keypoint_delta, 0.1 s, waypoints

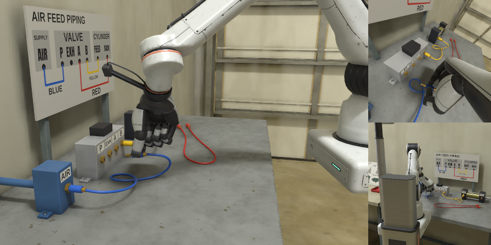R -117 316 833, -23 96 -15, 8 17 98, 0, tips 24 51 154, 26 80 156, 9 64 89, -14 60 80, -31 59 72. Camera 1232, 0 26 97, 100 -1 0

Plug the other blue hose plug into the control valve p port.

R488514500485498508490498516t502515493i503486492m500500500r500500500l501499500
